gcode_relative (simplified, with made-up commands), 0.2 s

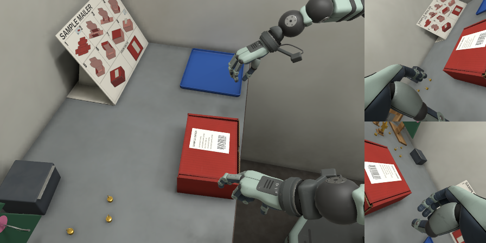R 599 -180 951, 15 7 -99, 89 41 17, 15, tips 12 26 104, 18 53 105, 3 53 105, -11 53 103. L 563 217 952, 24 -9 -97, -91 33 -26, 81, tips 12 11 103, 20 -85 105, 6 -90 105, -9 -34 55. Base. Camera 634 539 1504, 13 -67 -73, -98 -21 2

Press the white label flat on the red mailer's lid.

T1 G91 G1 X-8.9 Y-26.8 Z7.7 A0.2 B-0.4 C-1.4 S25.3
T1 M100 (thumb) -0.1 -5.6 0.0
T1 M100 (index) 0.0 7.3 0.0
T1 M100 (middle) 0.0 7.3 0.0
T1 M100 (ring) 0.0 7.2 0.0
